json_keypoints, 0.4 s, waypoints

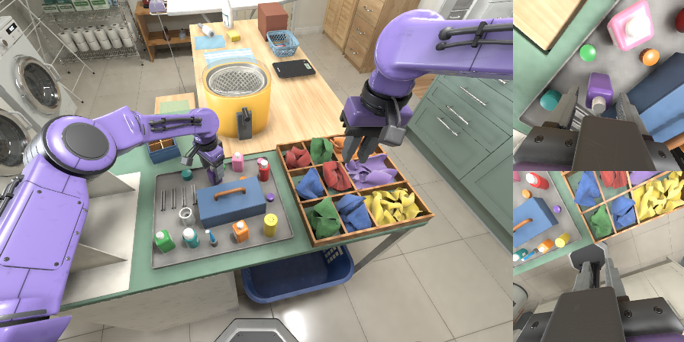R 443 -201 351, 0 0 -100, 0 -100 0, 22. L 622 150 74, -1 0 -100, -68 -73 0, 62. Base. Head 0 52. Camera 126 0 703, 62 0 -79, 0 -100 0
{"right": {"points": [443.5, -201.3, 471.0, 443.1, -179.9, 351.0, 443.1, -221.8, 350.9]}, "left": {"points": [622.4, 150.1, 194.0, 593.9, 120.3, 74.1, 649.6, 180.0, 73.8]}, "base": [0.0, 0.0, 0.000], "head": [0.000, 0.907]}

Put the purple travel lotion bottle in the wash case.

{"right": {"points": [443.3, -201.3, 471.0, 442.9, -179.8, 351.1, 443.0, -221.8, 350.9]}, "left": {"points": [621.2, 150.1, 193.3, 607.5, 134.8, 73.2, 635.9, 165.3, 73.4]}, "head": [0.002, 0.908]}
